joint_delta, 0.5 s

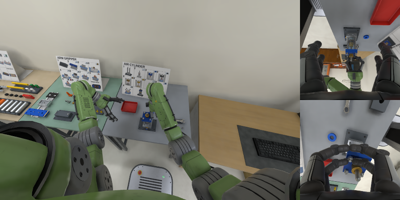R joints -30 8 38 64 125 141 -40, 487 41 150, 0 0 -100, -97 -26 0, 0, tips 18 -7 131, 18 6 131, -18 12 131, -18 -12 131. L joints 34 -11 75 35 142 165 -96, 449 281 201, 0 -65 -76, 100 0 0, 126, tips 18 74 147, 18 -74 147, -18 -74 147, -18 74 147. Torso joints 823. Base. Camera 106 12 840, 58 8 -81, 14 -99 0

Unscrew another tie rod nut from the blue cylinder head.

R500503516471513483368500t500519483i500471474m500469474r500531473 B500500500
